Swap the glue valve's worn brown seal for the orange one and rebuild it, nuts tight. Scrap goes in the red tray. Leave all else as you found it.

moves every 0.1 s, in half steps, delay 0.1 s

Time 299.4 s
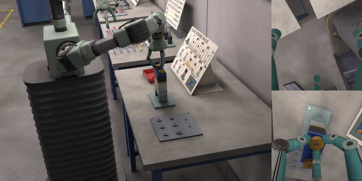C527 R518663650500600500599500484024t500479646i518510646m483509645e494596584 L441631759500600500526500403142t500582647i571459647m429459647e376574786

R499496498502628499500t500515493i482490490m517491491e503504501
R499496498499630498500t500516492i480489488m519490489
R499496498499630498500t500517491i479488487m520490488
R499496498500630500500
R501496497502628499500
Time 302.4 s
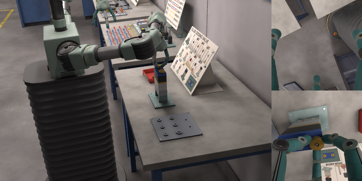C527 R518663650499600500549500587023t500480645i518510646m484509644e499612582 L441631759500600500526500403142t500582647i571459647m429459647e376574786

R498496496500444500500t500499500i501500500m499500500
R498496496500406500500t500498500i502500500m499501500
R500496496500378500500t500497500i503501500m498502500
R498498496500368500500
R499498498500366500500
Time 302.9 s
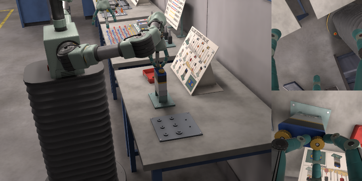C527 R518663650500600500504500600029t500477646i520512647m481510645e498610582 L441631759500600500526500403142t500582647i571459647m429459647e376574786

R497498499500366500500i500499499
R497496499500366500500
R496498497500366500500
R498498496501366502500
R498498496500366500500
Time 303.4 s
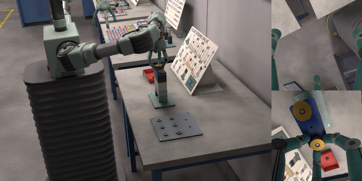C527 R518663650500600500418500557031t500476646i521511646m480511645e497605583 L441631759500600500526500403142t500582647i571459647m429459647e376574786

R499496498500366500500
R497496499500366500500m501500499
R496498497500366500500
R498498496500366500500
R498498496501366502500
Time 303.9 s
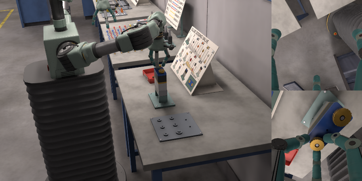C527 R518663650500600499408500461031t500476646i521511646m480512645e496602583 L441631759500600500526500403142t500582647i571459647m429459647e376574786

R499498498501368502500
R499496498503368501500
R499498498502366499500
R498498496502366499500
R498498496500366500500
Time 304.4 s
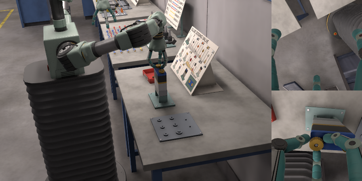C527 R518663650500600500484500401031t500476646i521511646m480512645e495599583 L441631759500600500526500403142t500582647i571459647m429459647e376574786

R499496498500366500500
R499496498500366500500t500499500i502501501m499500501
R497498499500366500500m498501501
R496498497500366500500t500499500
R498498496500366500500t500499500i501501500m498501501
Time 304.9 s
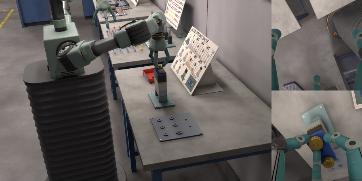C527 R518663650500600500575500434033t500475646i522512646m480512645e495597584 L441631759500600500526500403142t500582647i571459647m429459647e376574786

R498498496500368500500t500498500i501501500m498501501
R499498498500368500500m498501501
R497498499500374500500
R499496498500410500500
hold
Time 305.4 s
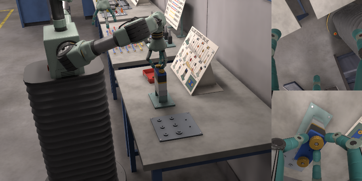C527 R518663650500600500596500527037t500473646i523513646m477513646e494595584 L441631759500600500526500403142t500582647i571459647m429459647e376574786

hold
hold
hold
Rt500503501i496498500m504498500
hold
R496498497500506500500t500504500i496498500m504498500
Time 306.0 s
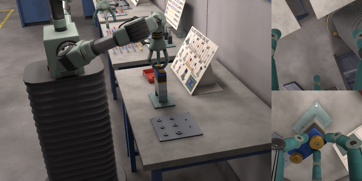C527 R518663650500600500589500545036t500474646i523513646m478513646e494594584 L441631759500600500526500403142t500582647i571459647m429459647e376574786

R496498497500514500500t500505500i496498500m504498500
R496498497500530500500t500507497i491495496m508495496
R499498498502548499500t500514494i482490491m517490491
R499498498502580499500t500515493i481489489m517490490
R499498498502608499500t500516492i479489488m518488489
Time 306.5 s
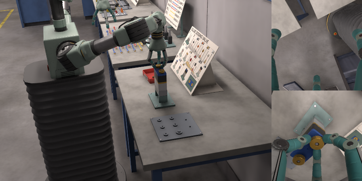C527 R518663650500600500595500531025t500479646i518510646m484510645e494595584 L441631759500600500526500403142t500582647i571459647m429459647e376574786

R499498498500626500500
R499496498500632500500i479490488e502504504
R499496498500634500500t500518491i476488486m520487487
R499496498500636500500t500521489i474487483m523486484
R499496498500636500500t500523487i471486480m526484481
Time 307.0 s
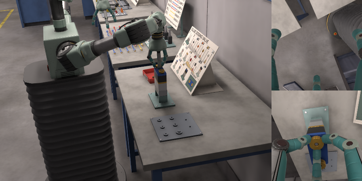C527 R518663650500600500584500446023t500479646i518509646m484510645e494596584 L441631759500600500526500403142t500582647i571459647m429459647e376574786

R502496499500636500500
R502496499499634498500m526484482
R501496497501634497500i472485481
R501496497501634497500
R501496497501636497500
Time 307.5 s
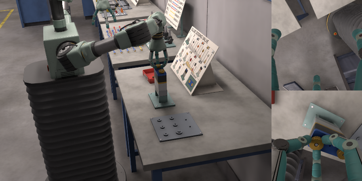C527 R518663650499600500498500400023t500480645i517510645m484509645e495598583 L441631759500600500526500403142t500582647i571459647m429459647e376574786

R501496497500636500500
R503496496500632500500
R503496496500612500500
R503496496499588498500
R501496497499572498500
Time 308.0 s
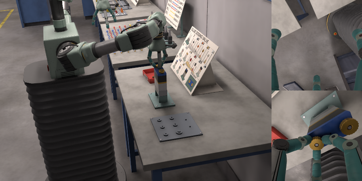C527 R518663650499600500416499446023t500480645i517510645m484510645e496601583 L441631759500600500526500403142t500582647i571459647m429459647e376574786

R503496496499564498500
R502496495500564500500
R502496495502564499500
R500496496502564499500
R500496496499564498500t500519490i474484482m527484481
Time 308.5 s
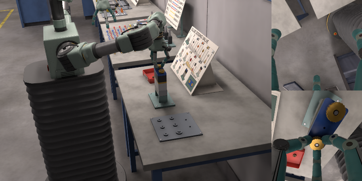C527 R518663650499600500400499494019t500483644i515509645m485509645e497603583 L441631759500600500526500403142t500582647i571459647m429459647e376574786

R501496497500562500500
R501496497500562500500
R500496496500564500500
R500498496499564498500t500521489i472484480
R500498496499564498500
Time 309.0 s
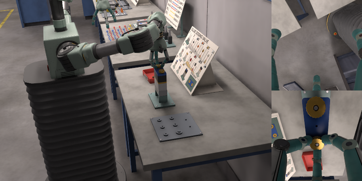C527 R518663650499600500409499541021t500481645i517509646m485510645e497605582 L441631759500600500526500403142t500582647i571459647m429459647e376574786

R500498496500562500500
R500498496500564500500e501502502
R500498496500564500500i471486480m526482480
R500498496500564500500
R500498496500564500500
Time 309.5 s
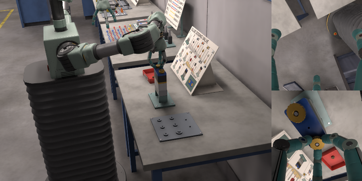C527 R518663650500600500438500578022t500481645i518509646m485511645e497606583 L441631759500600500526500403142t500582647i571459647m429459647e376574786

R500498496500564500500t500518491i472487483m523483484
R498498496500564500500t500519490i471487481m524482482
R498498496500564500500t500521489i469486480m525481481
R498498496500564500500
R498498496499564498500
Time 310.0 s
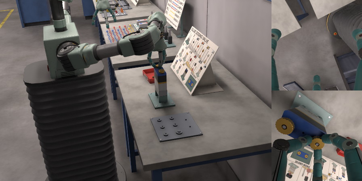C527 R518663650499600500481500598022t500481645i518509646m485511645e498608582 L441631759500600500526500403142t500582647i571459647m429459647e376574786

R498498496499560498500i469488480m524480481
R498498496500550500500
R498498496502536499500
R498498496502526499500t500520489i468490480m522479481
R498498496500522500500
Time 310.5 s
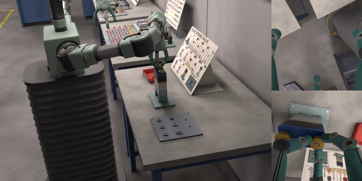C527 R518663650500600500522500598022t500481645i519507646m487512645e498610582 L441631759500600500526500403142t500582647i571459647m429459647e376574786

R499498498500522500500i467492480m521477481
R499498498500522500500t500521489i466492479m522476481
hold
hold
R499498498500504500500
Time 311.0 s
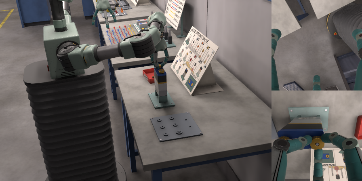C527 R518663650500600500536500593022t500481645i519507646m487512645e498610582 L441631759500600500526500403142t500582647i571459647m429459647e376574786

R499498498500500500500i465493479m521475481
hold
hold
hold
Rt501521488i465493478m521475480
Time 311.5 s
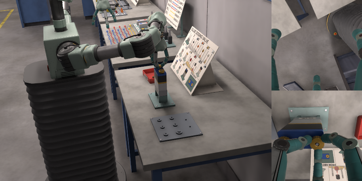C527 R518663650500600500535500594022t500481645i519508646m486512645e499610582 L441631759500600500526500403142t500582647i571459647m429459647e376574786

Rt501515493i473494486m517482487
Rt500505498i492498497m505494497
R498494496t500499500i501500500m499500500
R498484496t500498500i502501500m498501500
R496470497500498500500t500497500i502502500m497501500
R494444494500490500500t500496500i502503500m496502500
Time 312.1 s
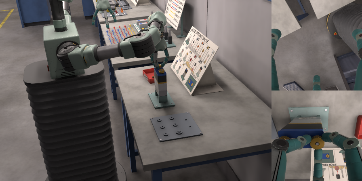C527 R518663650500600500536500593027t500479646i522508646m484513646e498610582 L442631759500600500526500403142t500582647i571459647m429459647e376574786

R488428491500472500500t500487501i510508500m487506501
R478426480502440499500t500486501i511509500m485506501
R468438470502408499500
R461446462500384500500i504504500m493502500
R460448460500376500500t500498500m497500500
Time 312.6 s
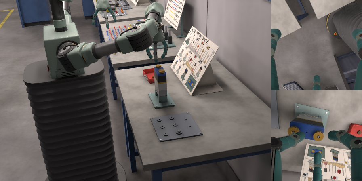C527 R515650647500600500506500600055t500464647i532517646m470519647e495601580 L441631759500600500526500403142t500582647i571459647m429459647e376574786

R464452463500384500500
R467460468500400500500
R476470477500428500500
R482480485500452500500
R492488490500476500500
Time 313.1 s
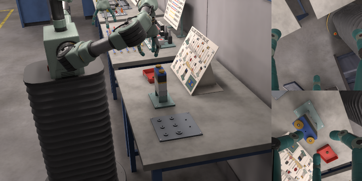C527 R508641640500600501432500573059t500462647i533518646m467519646e489593573 L441631759500600500526500403142t500582647i571459647m429459647e376574786

R495494496
hold
hold
hold
hold
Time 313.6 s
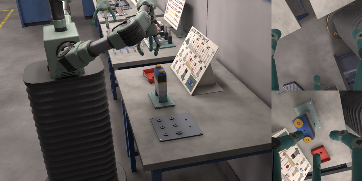C527 R507639639500600501425500566059t500462647i533518646m467519646e488592572 L442631759500600500526500403142t500582647i571459647m429459647e376574786

hold
hold
hold
hold
hold
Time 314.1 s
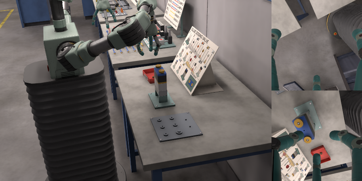C527 R507639639500600500425500566059t500462647i533518646m467519646e488592572 L441631759500600500526500403142t500582647i571459647m429459647e376574786

done
